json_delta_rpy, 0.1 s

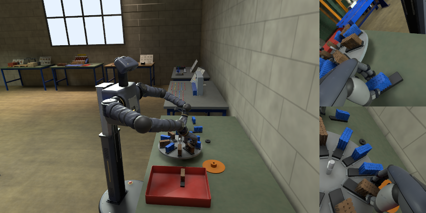R 547 -37 908, 0 0 -100, 67 74 0, 17, tips 15 32 123, 23 64 125, 5 64 125, -10 40 61, -21 39 55. L 402 290 846, 0 0 -100, 23 97 0, 17, tips 15 -31 124, 23 -63 125, 5 -63 125, -10 -40 63, -21 -40 56. Base. Camera 761 -1270 1645, -31 89 -33, 95 32 -3

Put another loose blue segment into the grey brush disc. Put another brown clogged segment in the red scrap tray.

{"right": {"position": {"x": 0.3, "y": -3.0, "z": 8.7}, "rotation": {"roll": 0.0, "pitch": 0.1, "yaw": -0.5}, "grip": 0.02}, "left": {"position": {"x": 0.9, "y": -0.3, "z": 13.6}, "grip": 0.02, "ring": {"ring_x": 0.0, "ring_y": 0.1, "ring_z": -1.4}}}
